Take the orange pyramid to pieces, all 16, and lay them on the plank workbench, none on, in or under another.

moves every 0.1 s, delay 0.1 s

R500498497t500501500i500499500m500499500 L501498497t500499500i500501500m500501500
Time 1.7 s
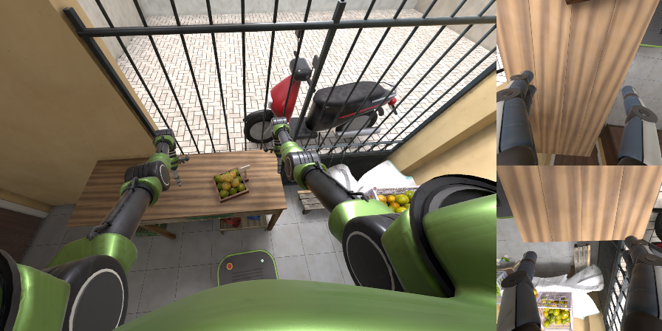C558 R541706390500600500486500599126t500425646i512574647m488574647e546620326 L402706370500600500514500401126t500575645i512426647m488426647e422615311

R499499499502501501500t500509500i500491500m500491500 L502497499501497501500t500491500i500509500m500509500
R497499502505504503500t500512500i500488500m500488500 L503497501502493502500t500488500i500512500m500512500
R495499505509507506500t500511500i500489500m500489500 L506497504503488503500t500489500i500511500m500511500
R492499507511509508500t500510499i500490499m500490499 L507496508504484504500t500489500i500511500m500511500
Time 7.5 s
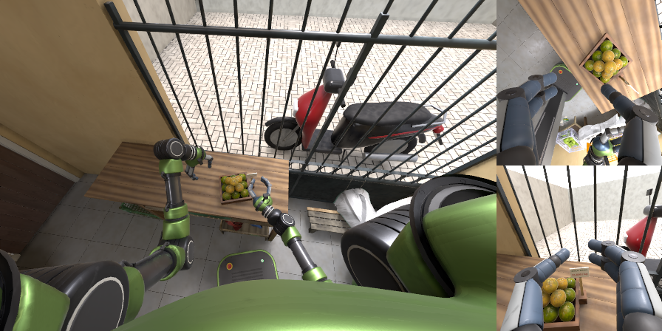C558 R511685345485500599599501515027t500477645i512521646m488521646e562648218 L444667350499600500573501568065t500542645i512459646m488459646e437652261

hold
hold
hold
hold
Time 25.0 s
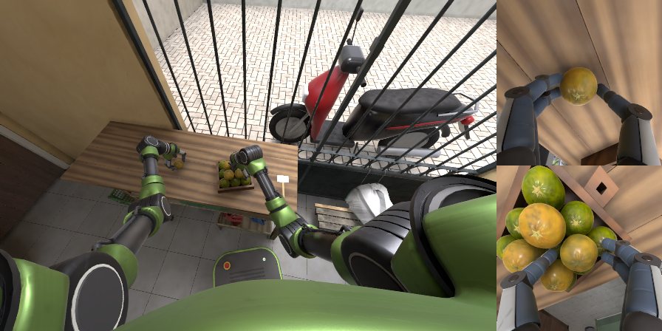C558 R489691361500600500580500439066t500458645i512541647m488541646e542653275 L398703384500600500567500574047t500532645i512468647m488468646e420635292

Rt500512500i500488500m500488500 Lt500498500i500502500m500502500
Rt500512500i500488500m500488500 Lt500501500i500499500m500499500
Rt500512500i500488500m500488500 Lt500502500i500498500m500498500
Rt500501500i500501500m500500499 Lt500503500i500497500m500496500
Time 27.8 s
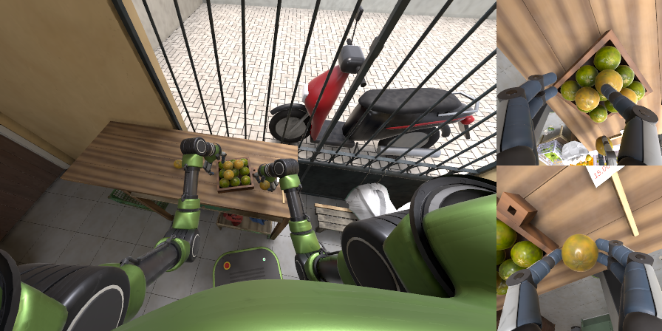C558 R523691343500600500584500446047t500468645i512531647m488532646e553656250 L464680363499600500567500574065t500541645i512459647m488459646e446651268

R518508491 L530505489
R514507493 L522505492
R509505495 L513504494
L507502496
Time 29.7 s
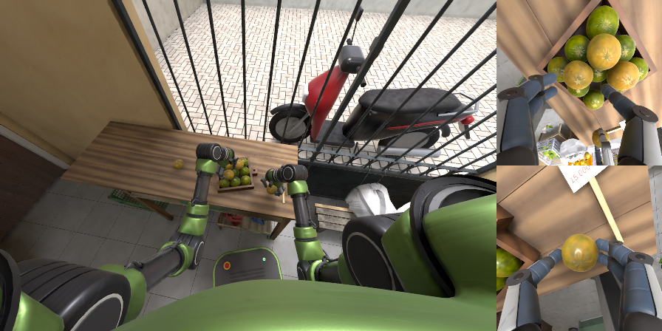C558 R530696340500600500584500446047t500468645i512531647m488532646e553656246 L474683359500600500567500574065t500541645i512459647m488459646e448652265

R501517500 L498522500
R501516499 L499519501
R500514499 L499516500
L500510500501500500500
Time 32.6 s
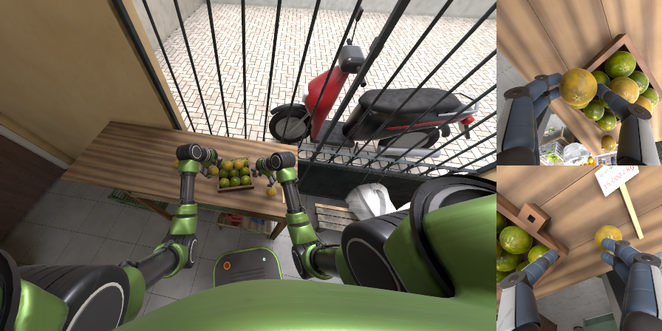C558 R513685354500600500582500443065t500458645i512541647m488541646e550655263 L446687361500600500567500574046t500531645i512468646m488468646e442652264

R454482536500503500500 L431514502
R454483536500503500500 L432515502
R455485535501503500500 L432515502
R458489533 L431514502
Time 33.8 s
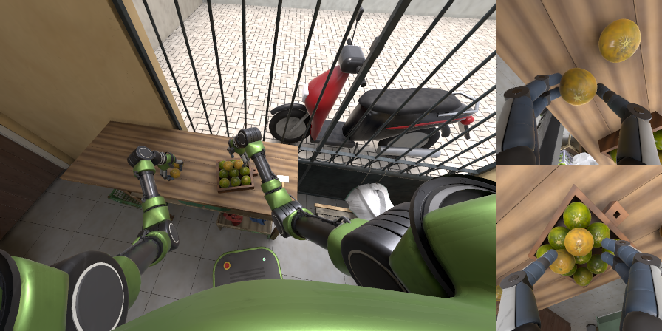C558 R487681376500600500580500440065t500458645i512541647m488541646e536647289 L401696363500600500567500574046t500531645i512468646m488468646e427648272

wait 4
R502499499
hold
hold
hold
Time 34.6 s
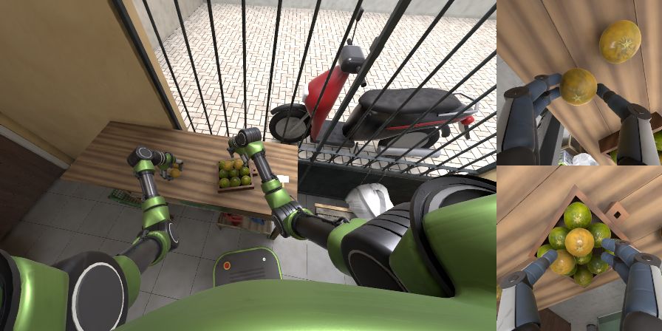C558 R487681376500600500580500440065t500458645i512541647m488541646e536647289 L401696363500600500567500574046t500531645i512468646m488468646e427648272

hold
R500508499 L501504500
R500516499 L501510500
R500522498 L501515500
R500522498 L501516499
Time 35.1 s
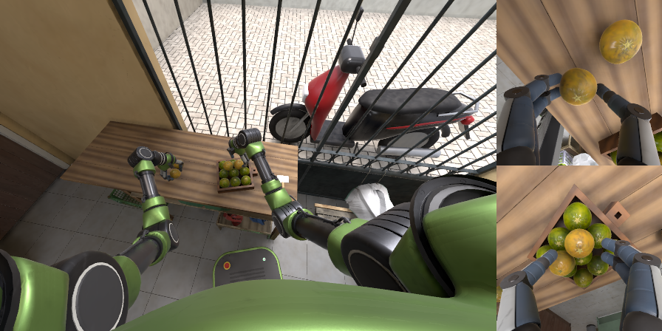C558 R487684376500600500580500440065t500458645i512541647m488541646e537648288 L401697363500600500567500574046t500531645i512468646m488468646e427648272

R500519498 L501514499
R500516498 L501512499
R501511498
L501504499
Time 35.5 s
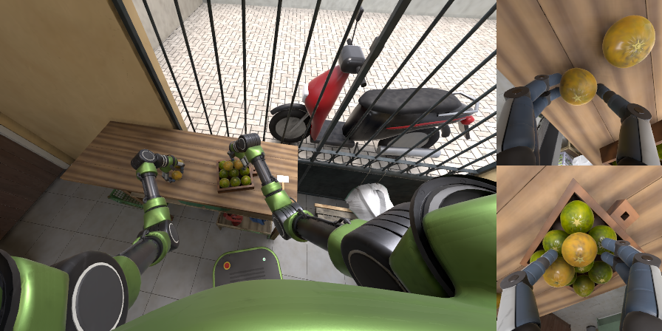C558 R487691376500600500580500440065t500458645i512541647m488541646e537648287 L401703363500600500567500574046t500531645i512468646m488468646e427648272

hold
R501500499500501499500
hold
hold
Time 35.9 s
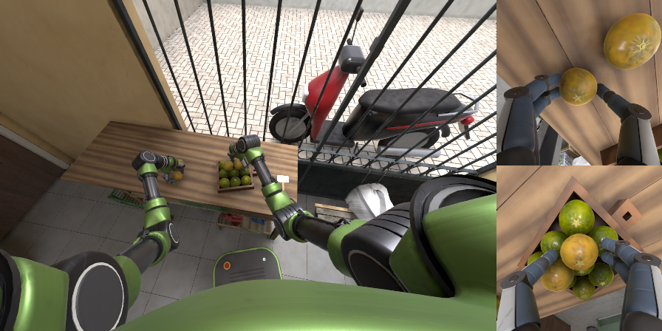C558 R487691376500600500579500439065t500458645i512541646m488541646e537648287 L401703363500600500567500574046t500531645i512468646m488468646e427648272

R501500499500500500500
hold
Rt500509500i500492500m500492500 Lt500496500i500504500m500503500
Rt500512500i500488500m500488500 Lt500499500i500501500m500501500
Rt500512500i500488500m500488500 Lt500501500i500499500m500499500
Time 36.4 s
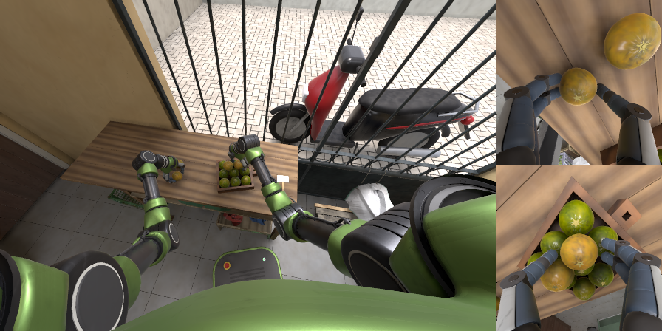C558 R487691376500600500579500439054t500464645i512536647m488535647e537648287 L401703363500600500567500574048t500532646i512467647m488467646e427648272

Rt500504500i500488500m500489500 Lt500503500i500497500m500497500
Ri500500499m500499500 Lt500504500i500496500m500496500
Rt500506499i500499499m500497499 Lt500509500i500492500m500492500
Rt500510498i500498499m500496498 Lt500507500i500494500m500494500
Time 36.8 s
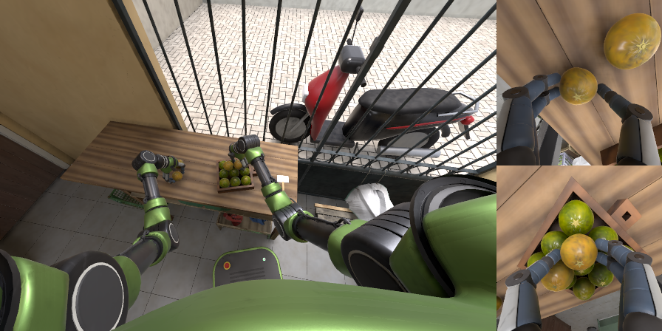C558 R487691376500600500579500439049t500466645i512532646m488532647e537648287 L401703363500600500567500574057t500537646i512463647m488463646e427648272

Ri500496499
Rt500509498i500494499m500492498 Li500499500
Ri500493499m500492499
R501495500t500508499 L501492499
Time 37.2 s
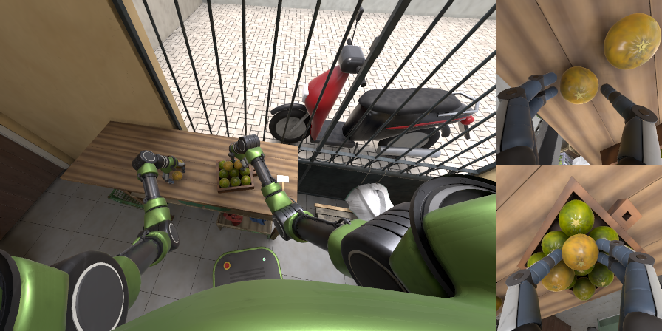C558 R487691375500600500579500439047t500468645i512532646m488532646e537648287 L401703363500600500567500574065t500541646i512459647m488460646e427648272

R500487500 L502480500
R505480501 L509468501
R514476501500499500500 L522462503
R528482502 L539465504
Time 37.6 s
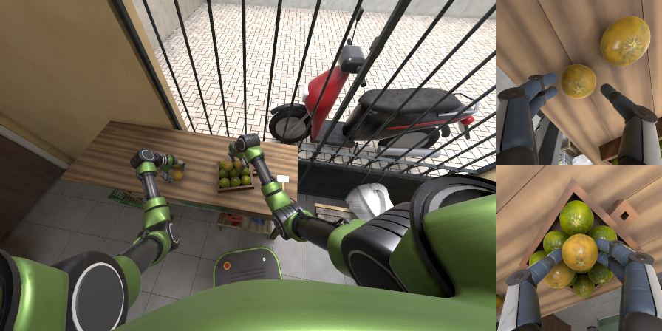C558 R488687376500600500579500439047t500468645i512532646m488532647e537648288 L403695364500600500567500574065t500541646i512459647m488460646e428648272

R541493504500498500500 L556474507500501500500
R551504506500497500500 L566481508
R557509508 L571485509
R558512508500497500500 L572486508
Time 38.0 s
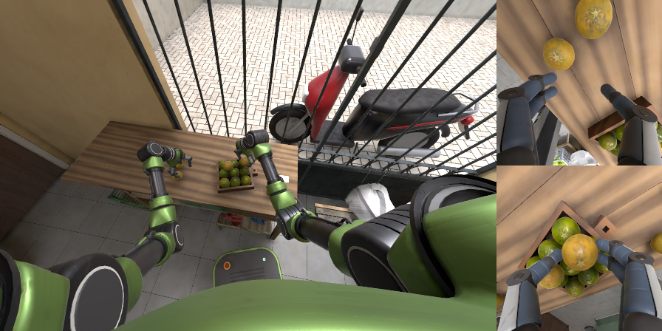C558 R500686377500600500581500441047t500468645i512532646m488532647e542649287 L419689366500600500567500574065t500541646i512459647m488460646e434649272

R558513506500497500500 L572487507500500500500
R557514505500497500500 L572487507
R557513506500497500500 L573487507
R557512506 L572487507
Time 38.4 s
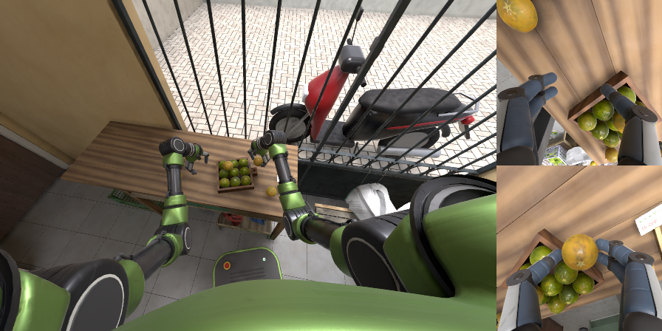C558 R520691380500600500583500444047t500468645i512532646m488532647e548650286 L444684369499600500567501574065t500541646i512459647m488460646e440649272

R556511507500498500500 L569489507
R551509506500498499500 L561492507
R544506505 L550495506
R535503504 L539497505
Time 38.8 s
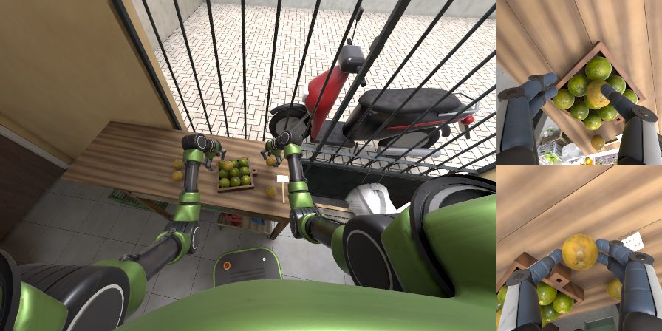C558 R537694382500600500584500446047t500468645i512532646m488532647e552650287 L465681372499600500568501574065t500541646i512459647m488460646e446648275

R527502503 L530499503
R519500502 L520500501
R511500501 L511500500
hold
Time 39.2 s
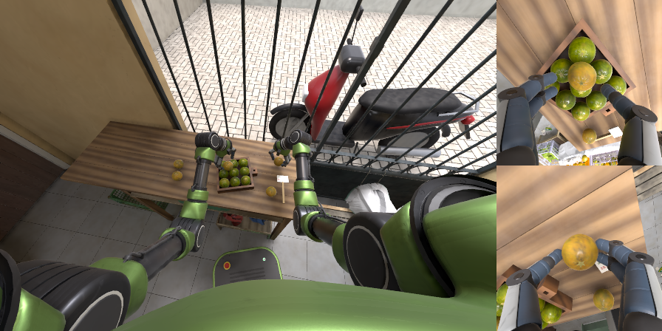C558 R544695383500600500584500446047t500468645i512532646m488532647e554649288 L472682373499600500568501574065t500541646i512459647m488460646e449647276

hold
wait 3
R499498499 L499499499
R498498499 L498499499
hold
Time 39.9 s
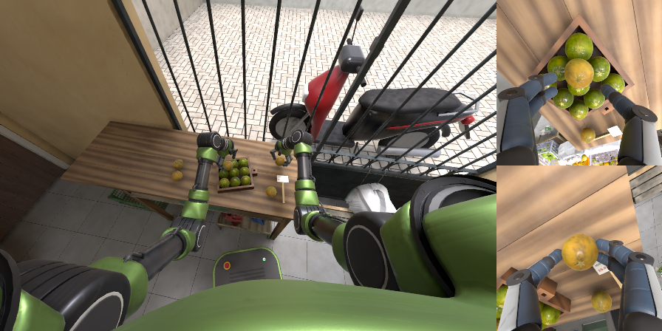C558 R545695384501600500584499446047t500468645i512532646m488532647e554649288 L473682373500600500568500574065t500541646i512459647m488460646e449647276

hold
hold
hold
R500505498500500501500 L498508500
R500511498 L497516502
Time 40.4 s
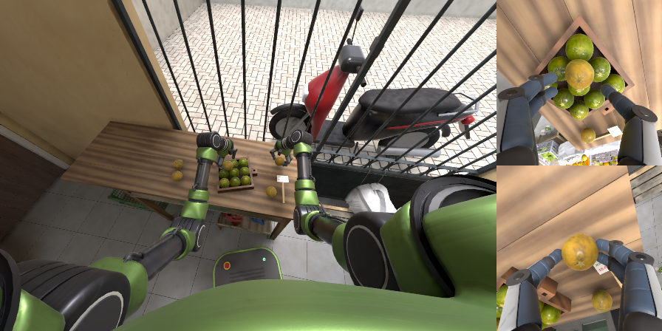C558 R544695384500600500584500446047t500468645i512532646m488532647e554649288 L473682373500600500568500574065t500541646i512459647m488460646e449647276

R501516498 L497522502
R501516499 L498522501
R501514499501500500500 L499519500
R500512499 L499515500
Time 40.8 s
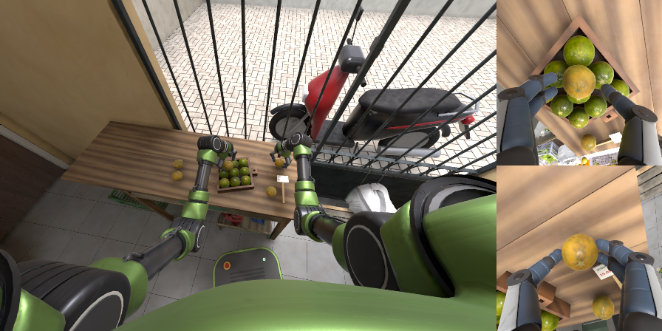C558 R545701383500600500584500446047t500468645i512532646m488532647e554649288 L472690374500600500568500574065t500541646i512459647m488460646e448647276

R500508499 L499510499
hold
hold
hold
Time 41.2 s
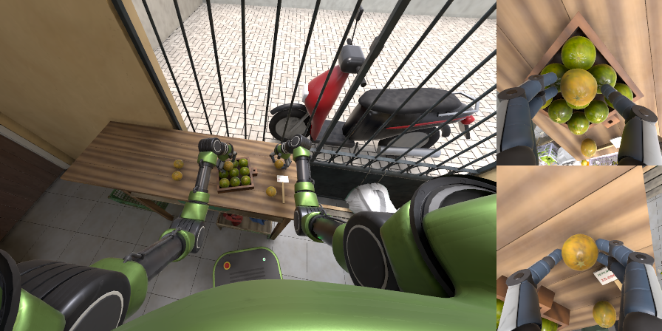C558 R545703384500600500584500446047t500468645i512532646m488532647e554650287 L472691374500600500568500574065t500542646i512459647m488460646e448648276

hold
Rt500506499i500496499m500494499 Lt500496500i500504500m500504500
Rt500502500i500499500m500498500 Lt500488500i500512500m500512500
Rt500499500i500501500m500501500 Lt500488500i500512500
Rt500498500i500502500m500502500 Lt500488500i500512500m500512500
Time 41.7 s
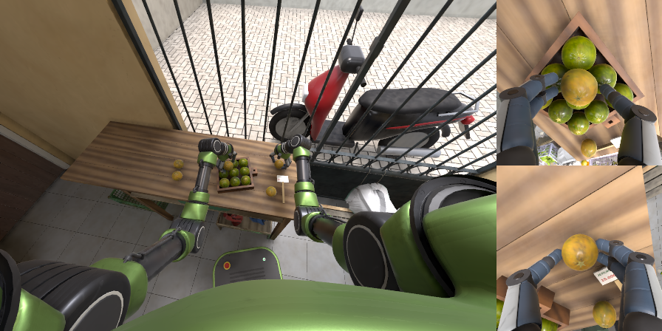C558 R545703384500600500584500446048t500467645i512532646m488532647e554650287 L472691374500600500568500574053t500535646i512466647m488465646e448648276

Rt500497500i500503500m500503500 Lt500499500i500501500m500499500
Rt500496500i500504500m500504500 Lt500496499i500503499m500502500
Rt500493500i500507500m500507500 Lt500492498i500505498m500505499
Li500507498m500507499
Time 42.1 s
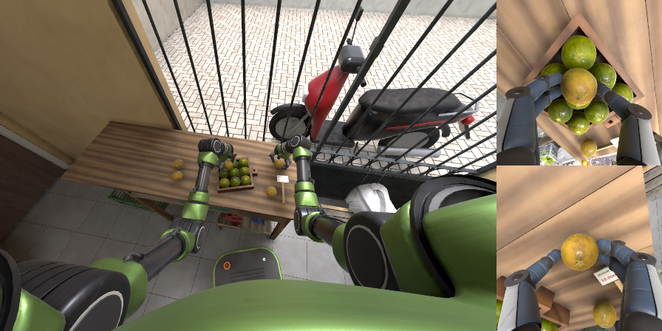C558 R545703383500600500584500446055t500463645i512536646m488536647e554650287 L472691374500600500568500574049t500533646i512467647m488467647e448648276

Lt500491498i500509498m500508498
hold
R499497499 L500498499
R499488499 L500490500m500507499
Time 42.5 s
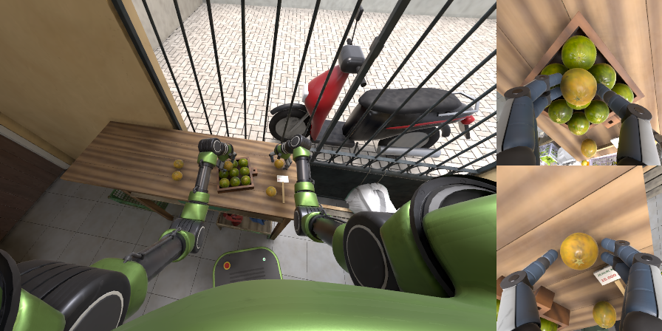C558 R545703383500600500584500446065t500458645i512540646m488541647e554650287 L472691374500600500568500574047t500532645i512468646m488468646e448648275

R496478498 L498482501
R485471492499501499500 L488477503
R472470484498501498500 L476480505
R458475474497502497500 L460490508
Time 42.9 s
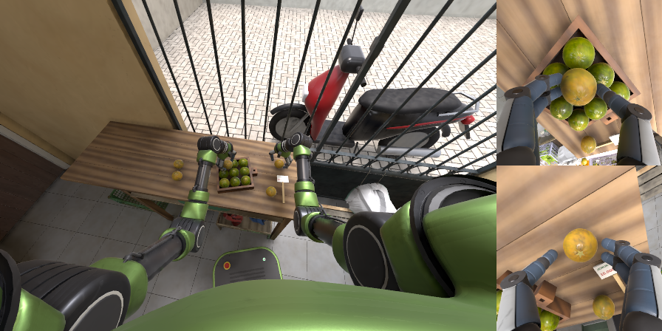C558 R541695382500600500584499446065t500458645i512540646m488541647e553650286 L469686375500600500568500574047t500532645i512468646m488468646e447647277

R449481468497503496500 L448501511
R444485465497503495500 L441509514
R442485466497503495500 L439513515
R441486466497503496500 L439513515
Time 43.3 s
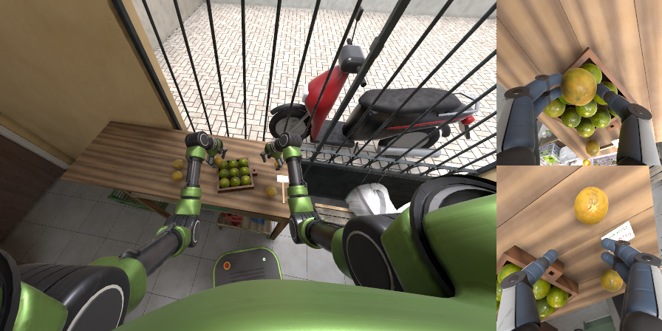C558 R527690373505600497582494443065t500458645i512540646m488541647e549652280 L455687378500600500568500574047t500532645i512468646m488468646e442645280

R442488466497503496500 L441513515
R445492467497503497500 L441513513
R449495470497502497500 L443512512
R457500474498502498500 L449510510
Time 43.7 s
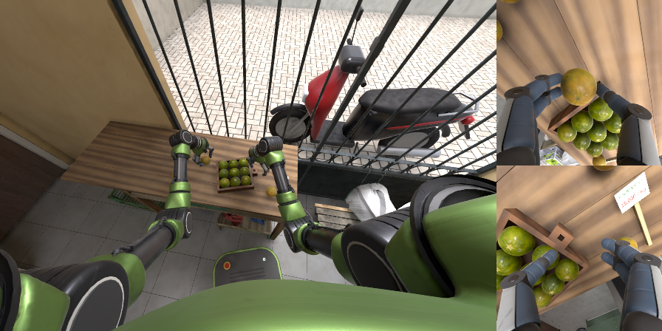C558 R509687362509599493580489441065t500458645i512540646m488541647e544653277 L436692383500600500568500574047t500532645i512468646m488468646e435642285

R465503479 L456507508
R475505484 L465504506
R482505488 L473501504
R489504492 L483499502
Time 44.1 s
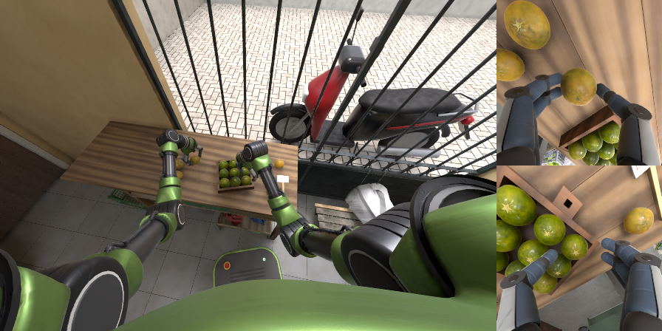C558 R498688356511599492579486440065t500458645i512540646m488541647e542653275 L422695386500600500568500574047t500532645i512468646m488468646e430639289

hold
hold
hold
hold
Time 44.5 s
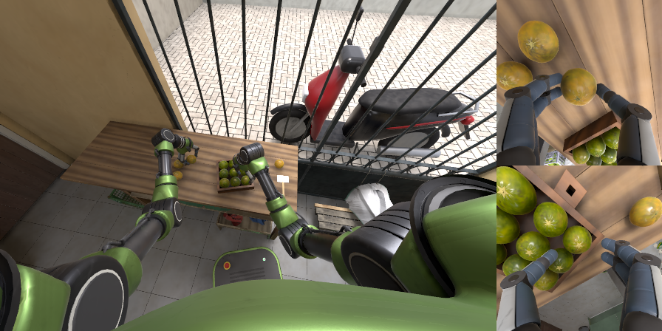C558 R496689355511599492579487440065t500458645i512540646m488541647e542653274 L418694387500600500568500574047t500532645i512468646m488468646e429639290

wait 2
R502500500
L502499500
hold
R501499499
R501499499 L501498499
